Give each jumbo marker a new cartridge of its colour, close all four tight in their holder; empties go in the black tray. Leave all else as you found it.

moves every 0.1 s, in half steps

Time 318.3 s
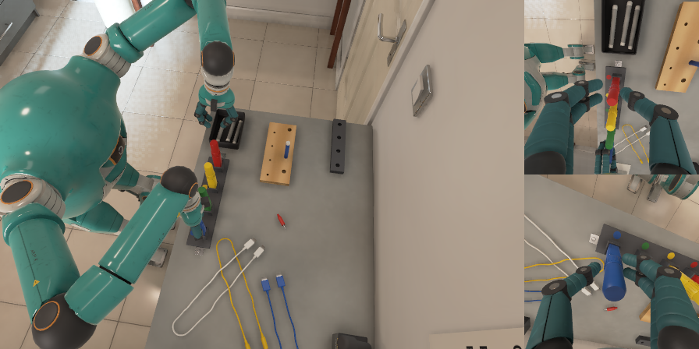C562 R461709323500600500484500599030t500476645i512523646m488524647e423650259 L471688390488599502598512486024t500521646i512480646m488479646e459638461

R498500499500610500500e494486501
R498500499500610500500
R499500502500612500500
R497500503500610500500e497488503
R499498502500610500500
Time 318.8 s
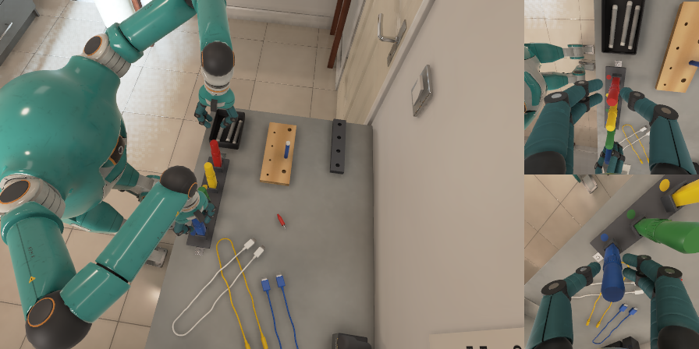C562 R461709323500600500577500564031t500475645i512523646m488524647e422647260 L471688390488599502598512486024t500521646i512480646m488479646e459638461

R499500502500610500500
R500502503500610500500e497488503
R500500503500610500500
R500498503500610500500
R500500503500610500500e497488503
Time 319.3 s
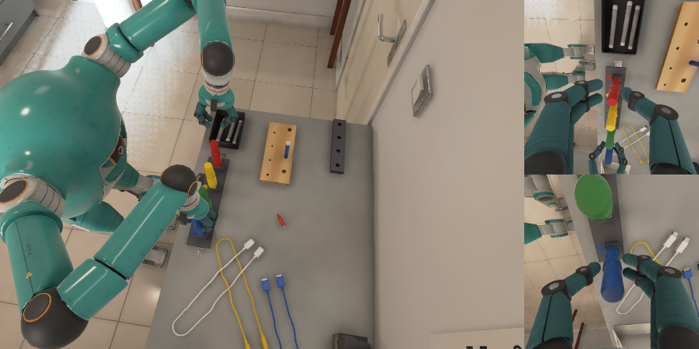C562 R461709324500600500594500465031t500475645i512523646m488524647e421645260 L471688390488599502598512486024t500521646i512480646m488479646e459638461

R502500501500610500500
R502500501500610500500
R503500500500612500500e496486505
R503500500500610500500
R503500500500602500500
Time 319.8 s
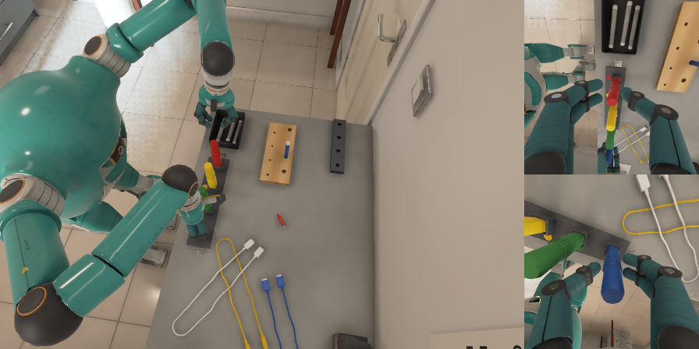C562 R461709324500600500518500402031t500475645i512523646m488524647e421641262 L471688390488599502598512486024t500521646i512480646m488479646e459638461

R503500500500564500500
R500500500500524500500
hold
hold
R500500500500498500500t500504500i500497500m500496500
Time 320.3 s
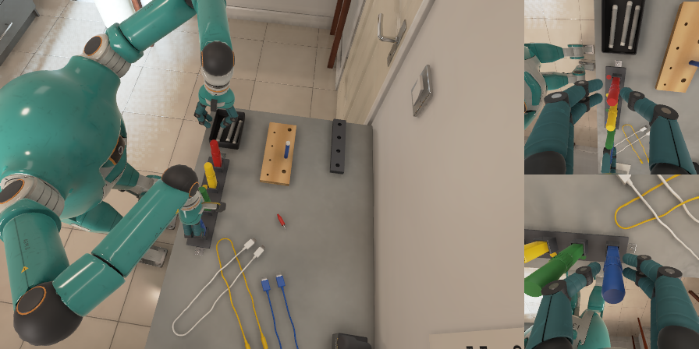C562 R461709324500600500499500400031t500476645i512523646m488523647e421641262 L471688390488599502598512486024t500521646i512480646m488479646e459638461

R500500500500496500500i500496500m500495500
R500500500500494500500t500504500m500495500
R500500500500486500500t500504500i500496500m500495500
R500500500500454500500t500504500i500496500m500496500e500498500
R500500500500422500500t500499501m500499500
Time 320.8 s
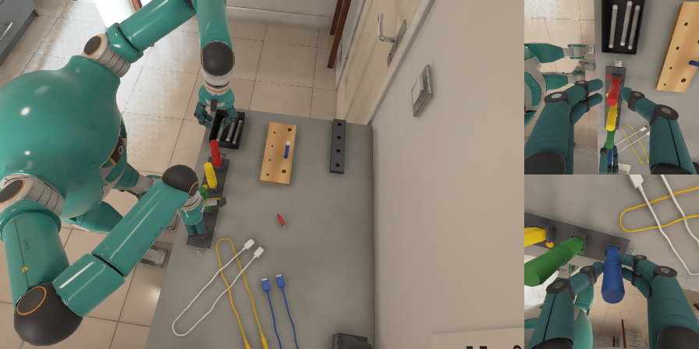C562 R461709324500600500524500403020t500481646i512518646m488518647e421641262 L471688390488599502598512486024t500521646i512480646m488479646e459638461

R497500500500404500500t500505498i500497499m500495498
R497500500500394500500t500518492i500489496m500486494
R498498499500390500500t500525488i500484493m500481492e500506497
R498498499500390500500t500520491i500487495m500484494
R498498499501390498500t500521490i500486494m500482493
